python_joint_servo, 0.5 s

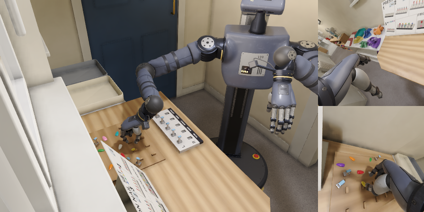R joints 56 63 -53 92 39 -107 103, 524 -512 82, 0 0 -100, 5 -100 0, 12, tips 15 28 124, 15 66 125, 6 43 74, -10 41 66, -21 39 60. L joints 82 15 -55 105 49 -115 66, 527 24 276, 0 0 -100, -100 0 0, 96, tips 15 12 123, 21 -106 124, 4 -106 125, -13 -107 122, -28 -104 102. Torso joints 630. Base. Camera 1306 -228 873, -79 -16 -59, -18 98 -2
right.servo_j([0.979, 1.103, -0.930, 1.606, 0.686, -1.867, 1.792])
right.gripper.move(0.012)
right.move_thumb(0.015, 0.028, 0.124)
right.move_index(0.015, 0.066, 0.125)
right.move_middle(0.006, 0.043, 0.074)
right.move_ring(-0.010, 0.041, 0.066)
right.move_little(-0.021, 0.039, 0.060)
left.servo_j([1.435, 0.262, -0.955, 1.828, 0.858, -2.010, 1.156])
left.gripper.move(0.096)
left.move_thumb(0.015, 0.012, 0.123)
left.move_index(0.021, -0.106, 0.124)
left.move_middle(0.004, -0.106, 0.125)
left.move_ring(-0.013, -0.107, 0.122)
left.move_little(-0.028, -0.104, 0.102)
torso.move(0.630)
base.move(0.000, 0.000, 0.000)

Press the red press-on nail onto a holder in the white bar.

right.servo_j([0.983, 1.033, -0.940, 1.509, 0.652, -1.871, 1.827])
right.gripper.move(0.004)
right.move_thumb(0.015, 0.032, 0.124)
right.move_index(0.015, 0.060, 0.125)
right.move_middle(0.006, 0.044, 0.073)
right.move_little(-0.021, 0.039, 0.059)
left.servo_j([1.435, 0.262, -0.955, 1.829, 0.858, -2.012, 1.157])
